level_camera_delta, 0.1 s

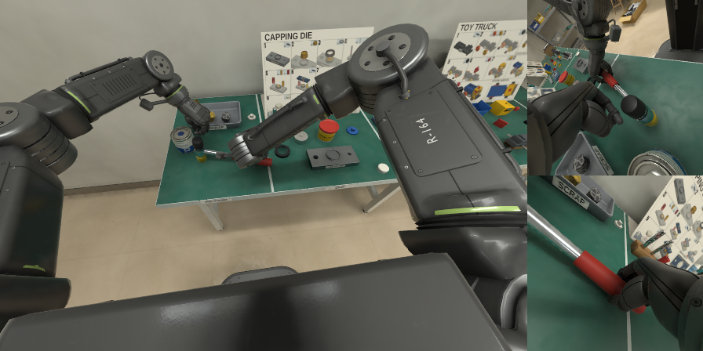R -31 500 379, 1 100 0, 23 0 97, 1, tips 11 33 103, 19 46 103, 5 47 104, -9 37 47, -18 35 43. L -205 415 430, -13 99 3, -95 -13 27, 0, tips 7 -45 94, 18 -27 91, 6 -37 53, -9 -36 47, -18 -35 43. Base. Camera 513, 0 84 55, 100 0 0

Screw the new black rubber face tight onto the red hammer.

R500499500500500500499t503513495i500497499m499495497r500500499l500500500 L499500499500503500500t509485492i502509496r500501500l500500500 B500500500
